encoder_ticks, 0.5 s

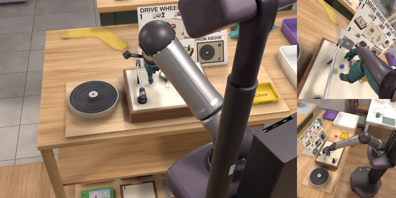R joints -24 49 -36 96 15 12 28, 633 -66 114, 0 0 -100, 81 -58 0, 53, tips 15 13 124, 24 82 125, 6 81 125, -10 41 61, -22 40 55. Torso joints 712. Base. Camera -392 533 1112, 63 -36 -69, -50 -87 0
1772,2604,1638,3137,2214,2182,2365,53,15,13,124,24,82,125,6,81,125,-10,41,61,-22,40,55,712,0,0,2048

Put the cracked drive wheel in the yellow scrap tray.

1825,2547,1635,3124,2236,2227,2273,52,15,13,124,23,81,125,6,80,125,-10,41,64,-21,39,60,710,0,0,2048
